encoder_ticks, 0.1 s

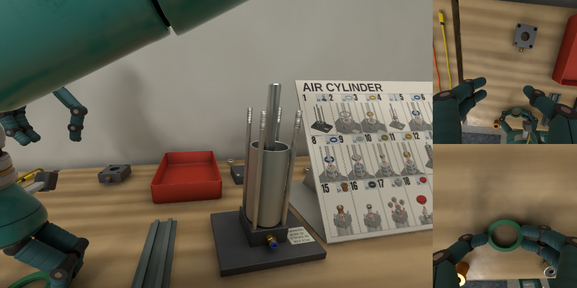R joints 105 -4 -98 60 -75 67 -8, 372 196 5, 0 0 -100, 0 -100 0, 47, tips 0 -34 132, 12 31 131, -12 31 131. L joints 97 56 -84 71 -78 87 -55, 562 258 162, 0 1 -100, 2 -100 -1, 61, tips 0 40 145, 12 -39 147, -12 -38 146. Torso joints 488. Base. Head -9 17. Camera 200 -14 241, 94 -14 -30, -15 -99 0
3244,1998,931,2732,1198,2813,1953,47,0,-34,132,12,31,131,-12,31,131,3147,2688,1097,2853,1159,3036,1421,61,0,40,145,12,-39,147,-12,-38,146,488,0,0,2048,1950,2244

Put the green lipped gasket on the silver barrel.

3244,1997,931,2731,1198,2814,1953,32,0,-30,130,12,27,130,-12,27,130,3148,2689,1097,2853,1159,3036,1422,62,0,40,145,12,-39,147,-12,-39,146,488,0,0,2048,1949,2244
